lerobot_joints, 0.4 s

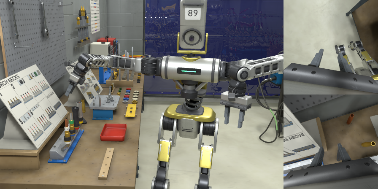R joints 97 123 -86 116 -117 91 70, 206 -634 186, 10 -48 -87, -98 -19 0, 45. L joints 126 54 -121 119 -72 80 30, 375 223 182, 0 0 -100, -46 -89 0, 47. Torso joints 377. Base. Camera 1493 156 618, -92 -27 -29, -28 96 1
{"right_j1.pos": 97.1, "right_j2.pos": 122.6, "right_j3.pos": -85.8, "right_j4.pos": 116.4, "right_j5.pos": -116.7, "right_j6.pos": 91.0, "right_j7.pos": 69.6, "right_grip.pos": 41, "left_j1.pos": 126.3, "left_j2.pos": 54.5, "left_j3.pos": -120.7, "left_j4.pos": 119.3, "left_j5.pos": -72.1, "left_j6.pos": 80.4, "left_j7.pos": 30.1, "left_grip.pos": 43, "t1.pos": 376.7, "forward.pos": 0.0, "left.pos": 0.0, "turn_left.pos": 0.0}

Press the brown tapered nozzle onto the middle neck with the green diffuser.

{"right_j1.pos": 97.5, "right_j2.pos": 125.7, "right_j3.pos": -90.2, "right_j4.pos": 99.6, "right_j5.pos": -117.2, "right_j6.pos": 82.3, "right_j7.pos": 59.3, "right_grip.pos": 41, "left_j1.pos": 126.1, "left_j2.pos": 54.4, "left_j3.pos": -120.8, "left_j4.pos": 119.4, "left_j5.pos": -72.4, "left_j6.pos": 80.2, "left_j7.pos": 30.3, "left_grip.pos": 43, "t1.pos": 378.5, "forward.pos": 0.0, "left.pos": 0.0, "turn_left.pos": 0.0}
